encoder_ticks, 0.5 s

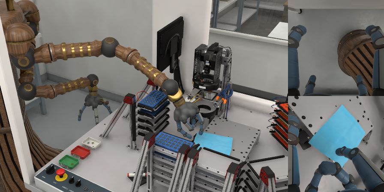R joints -4 94 111 64 97 44 -125, 907 -656 939, 46 -30 -84, -55 -84 0, 81, tips 0 -127 172, 12 0 179, 0 -26 114, -50 0 179. L joints -101 57 113 117 -50 -88 66, 440 13 687, 0 0 -100, 0 -100 0, 195, tips 0 110 179, 110 0 179, 0 -110 179, -110 0 179. Torso joints 295. Camera 320 -1953 1950, 20 85 -49, 97 -23 -1
2008,3118,3307,2780,3147,2550,621,81,0,-127,172,12,0,179,0,-26,114,-50,0,179,899,2692,3334,3382,1476,1050,2799,195,0,110,179,110,0,179,0,-110,179,-110,0,179,295

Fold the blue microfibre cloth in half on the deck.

2008,3109,3313,2780,3154,2544,614,81,0,-126,172,12,0,179,0,-26,113,-50,0,179,899,2692,3334,3382,1476,1050,2799,195,0,110,179,110,0,179,0,-110,179,-110,0,179,295
